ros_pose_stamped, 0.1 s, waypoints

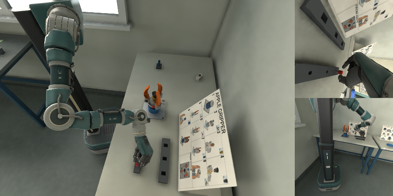R 269 -596 855, -54 -44 -71, 64 -77 -1, 13, tips 15 28 124, 15 67 126, 6 43 74, -10 41 66, -22 39 60. Base. Camera 268 -827 1653, 12 60 -79, 98 -21 -1
pose: {position: {x: 0.2688, y: -0.5958, z: 0.8554}, orientation: {x: 0.869, y: 0.317, z: -0.359, w: 0.124}}
gripper: {position: 0.0126}
thumb: {thumb_x: 0.0150, thumb_y: 0.0276, thumb_z: 0.1244}
index: {index_x: 0.0151, index_y: 0.0670, index_z: 0.1255}
middle: {middle_x: 0.0062, middle_y: 0.0434, middle_z: 0.0740}
ring: {ring_x: -0.0097, ring_y: 0.0407, ring_z: 0.0659}
little: {little_x: -0.0216, little_y: 0.0390, little_z: 0.0598}
base: {forward: 0.0000, left: 0.0000, turn_left: 0.000}

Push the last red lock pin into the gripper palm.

pose: {position: {x: 0.2663, y: -0.5975, z: 0.8496}, orientation: {x: 0.869, y: 0.317, z: -0.358, w: 0.125}}
gripper: {position: 0.0069}
thumb: {thumb_x: 0.0150, thumb_y: 0.0316, thumb_z: 0.1244}
index: {index_x: 0.0151, index_y: 0.0620, index_z: 0.1255}
middle: {middle_x: 0.0062, middle_y: 0.0435, middle_z: 0.0739}
ring: {ring_x: -0.0097, ring_y: 0.0407, ring_z: 0.0656}
little: {little_x: -0.0214, little_y: 0.0392, little_z: 0.0595}
base: {forward: 0.0003, left: 0.0000, turn_left: 0.000}
